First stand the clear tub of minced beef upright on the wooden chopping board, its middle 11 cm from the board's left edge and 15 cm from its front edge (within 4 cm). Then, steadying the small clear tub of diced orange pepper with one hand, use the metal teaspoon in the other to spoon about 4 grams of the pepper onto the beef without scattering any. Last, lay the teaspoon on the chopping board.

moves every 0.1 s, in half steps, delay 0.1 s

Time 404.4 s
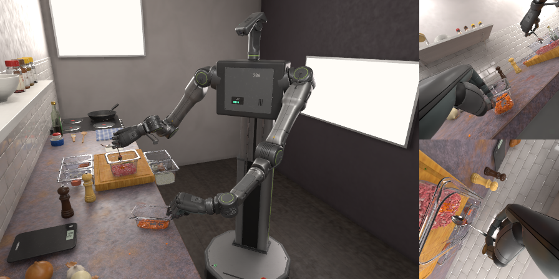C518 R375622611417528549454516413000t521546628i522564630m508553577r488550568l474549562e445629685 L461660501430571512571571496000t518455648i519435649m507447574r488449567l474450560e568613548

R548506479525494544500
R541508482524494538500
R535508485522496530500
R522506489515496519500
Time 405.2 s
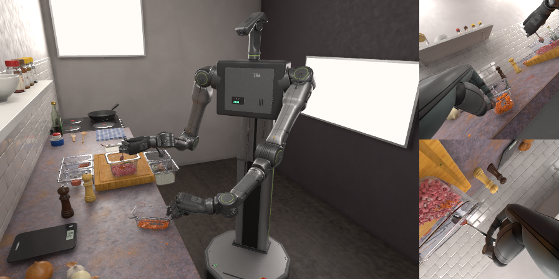C518 R384622607412494548452516414000t521546628i522564630m508553577r488550568l474549562e469641680 L461660501430571512571571496000t518455648i519435649m507447574r488449567l474450560e568613548

hold
R502480502 Lt500496499i501506498
R502460502 Lt499500500i500501500
R496432499 Lt500501500i500499500
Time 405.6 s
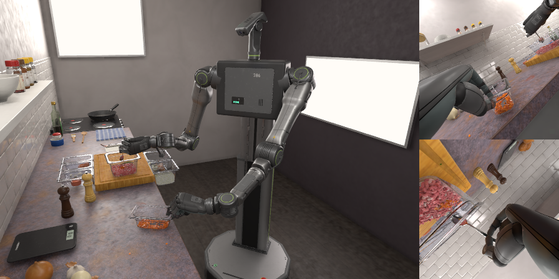C518 R384620607412493547452517414000t521546628i522564630m508553577r488550568l474549562e468640680 L461660501430571512571571496000t518455648i519434650m507447574r488449567l474450560e568613548

R488416496498500498500
R459408488495500491500 Lt501501500i500499500
R430414479492500485500 Lt501502500
R405424475491498478500 Lt500506500i499495499m500500501r500500501l500500501
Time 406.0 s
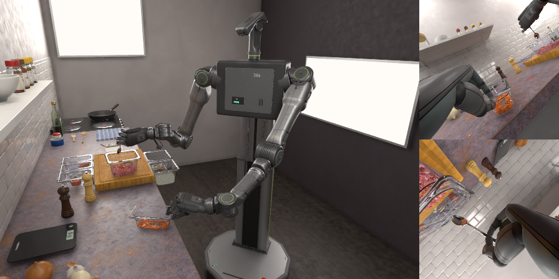C518 R378607605412498547453517413000t521546628i522564630m508553577r488550568l474549562e452634677 L461660501430571512571571496000t518457648i519432650m507447574r488449567l474450560e568613548

R394438478490498474500 Lt500509500i499490499m500500502r500500504l500501502
R395448486488496470500 Lt500511500i499487499m500502508r500502504l501502506
R400456495485496467500 Lt500511500i499488500m500501505r500503507l500502504
R404462503483496465500 Lt500511500i500490500m500501509r500501505l501503504
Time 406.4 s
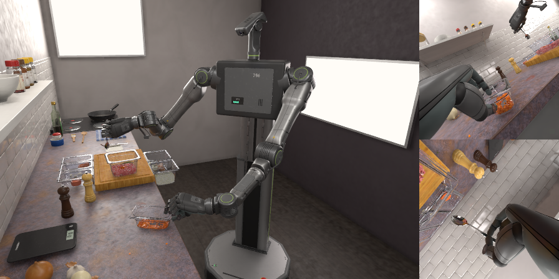C518 R361599601412514545457519411000t521546628i522564630m508553577r488550568l474549562e422614677 L461660501430571512571571496017t518469648i518419649m508448581r488451572l474453565e568613549

R409472512482496461500 Lt500509500i500492500r500500504l501502504
R414480519482494459500 L508494503t500505500m500500506r500500502
R419490528480494456500 L518486501r500501503
R426498535481494455500 L531476499l500499501
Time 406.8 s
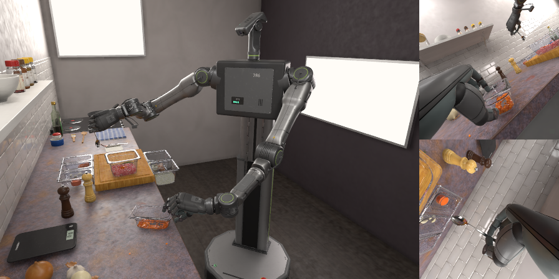C518 R346597603416536541463519409000t521546628i522564630m508553577r488550568l474549562e404586687 L461660501430571512571571496029t518477648i518411649m508448588r488452577l475455569e569614549

R433506542479494454500 L545464497l500499501
R442512548479494452500 L556458494r500500501l500499501
R450518551479492454500 L560454491
R455524554479492454500 L563450487
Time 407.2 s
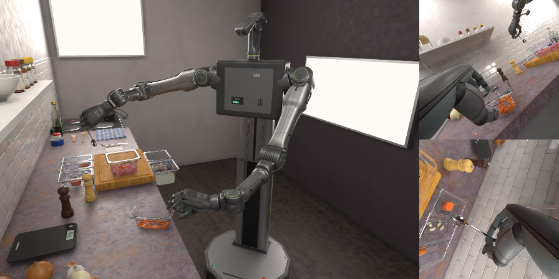C518 R335601610428560534471519406000t521546628i522564630m508553577r488550568l474549562e398558699 L469654500430571512571570496030t518477648i518411649m508448588r488452578l475454570e576620553

R461532559479494454500 L568442480
R466536562479494454500 L573436475
R472538564478494456500 L576434469
R480538564480494460500 L575436471
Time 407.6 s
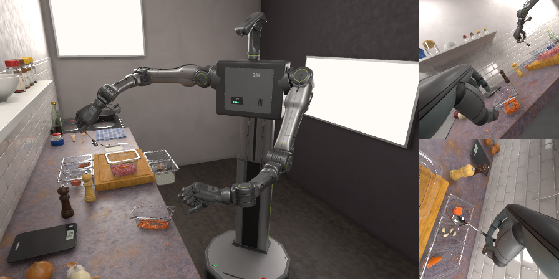C518 R330608618445580525478515404000t521546628i522564630m508553577r488550568l474549562e399538705 L480645496430571511571570496030t518477648i518411649m508448588r488452578l475453570e584624553

R486542565481496463500 L571440473
R492544564483496465500 L564444476
R498546564485496465500t499502499i501495497 L558450479
R504552567485496465500 L547458481
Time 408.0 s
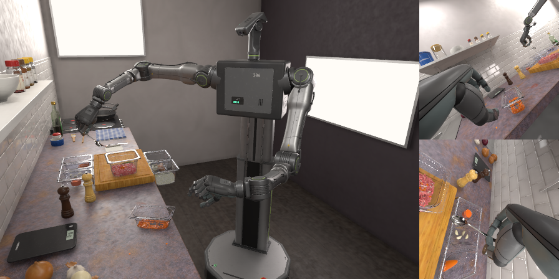C518 R328616628462591516484510402000t521546628i522564630m508553577r488550568l474549562e400535708 L490636492430571511571571496030t518477648i518411649m508448588r488452578l475453570e592625550

R509556570485498465500 L537468485
R518566578483496463500 L526478492
R529576585482496461500
R541582591482496461500 L508492499
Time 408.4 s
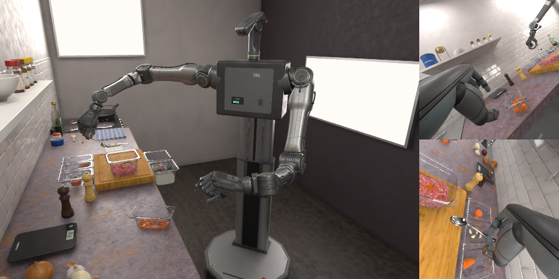C518 R331627640481598508487505401000t521545628i522564630m508553577r488550568l474549562e402542712 L495632490430571512571571496030t518477648i518411649m508448588r488452578l475453570e595624548

R550586593483496463500
R559584588487496468500
R562580581488496472500
R564572571492496476500
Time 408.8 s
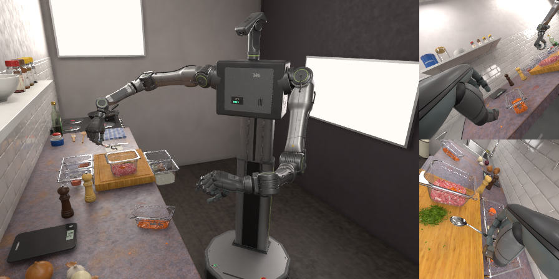C518 R339641654500600499490499401000t521545628i522564630m508553577r488550568l474549562e406553717 L495631490430571512571571496030t518477648i518411649m508448588r488452578l475453570e595624547

R561566562493498481500
R553562551495498483500
R539558538494500485500
R523556522497500483500
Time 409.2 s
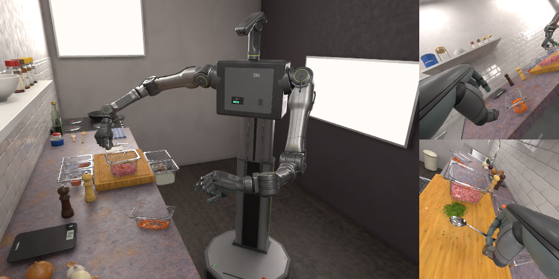C518 R348652662510599495490496401000t521545628i522564630m508553577r488550568l474549562e410562720 L495631490430571512571571496030t518477648i518411649m508448588r488452578l475453570e595624547

R510556512498500484500
R506552503498500484500
R504544501
R504534501499500492500
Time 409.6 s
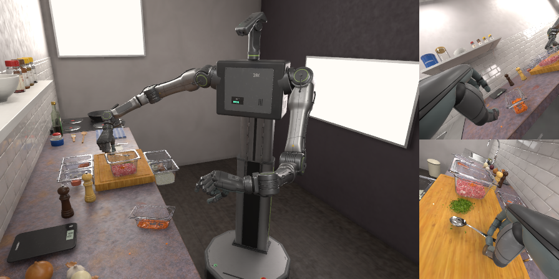C518 R349661663519598493490495401000t521545628i522564630m508553577r488550568l474549562e410574714 L495631489430571512571571496030t518477648i518411649m508448588r488452578l475453570e595624547

R504526501
R504516501
hold
R504502501
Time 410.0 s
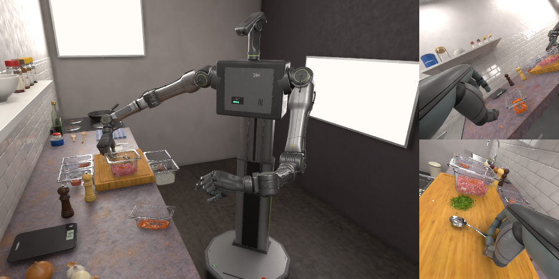C518 R350665663521597493490495401000t521545628i522564630m508553577r488550568l474549562e410579711 L495631490430571512571571496030t518477648i518411649m508448588r488452578l475453570e595624547

hold
hold
hold
hold
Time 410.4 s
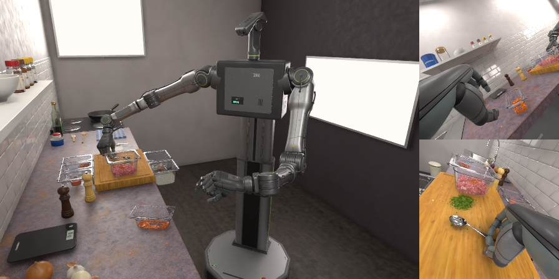C518 R350665663521597493490495401000t521545628i522564630m508553577r488550568l474549562e410579710 L495631490430571512571571496030t518477648i518411649m508448588r488452578l475453570e595624547

hold
L502500500
hold
hold
L502500500
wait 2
